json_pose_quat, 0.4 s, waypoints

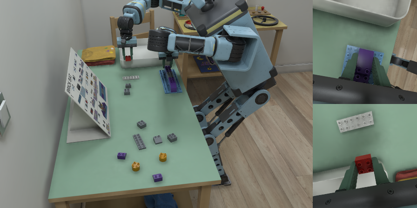R 540 -178 97, 0 1 -100, 100 0 0, 31. L 312 -132 49, 1 -31 -95, -100 -1 0, 31. Base. Camera 559 1457 893, -9 -81 -57, -99 12 -1
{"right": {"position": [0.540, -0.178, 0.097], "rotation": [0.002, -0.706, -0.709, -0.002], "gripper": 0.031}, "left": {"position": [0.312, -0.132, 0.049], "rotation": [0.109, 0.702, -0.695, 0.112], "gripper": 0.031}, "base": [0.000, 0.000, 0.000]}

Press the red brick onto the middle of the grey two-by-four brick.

{"right": {"gripper": 0.000}, "left": {"position": [0.311, -0.133, 0.044], "rotation": [0.108, 0.702, -0.695, 0.111], "gripper": 0.000}}
